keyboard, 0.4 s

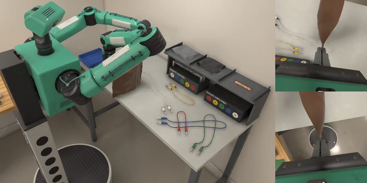R -158 818 1192, 1 100 2, 63 1 -78, 2. L 28 822 1339, -3 100 -3, -64 0 77, 2. Base. Camera 1891, 0 64 77, 100 0 0

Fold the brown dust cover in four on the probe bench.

R> a20 f22 w24 i1 j1 x1 L> a20 f22 w24 i1 j1 x2
